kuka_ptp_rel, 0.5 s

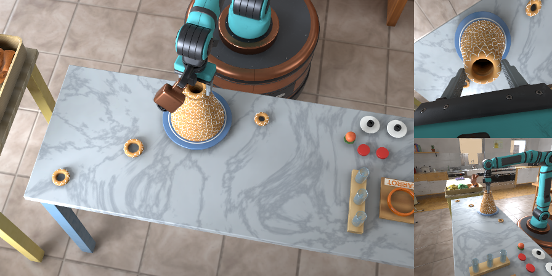R joints 0 4 93 0 83 4, 701 2 217, 0 0 -100, 7 100 0, 72. Camera 1485 315 1620, -41 -15 -90, -33 95 -1

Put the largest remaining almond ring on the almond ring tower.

PTP_REL {A1 0.18, A2 0.01, A3 0.38, A4 0.00, A5 -0.38, A6 -0.18}
GRIP(68.6)
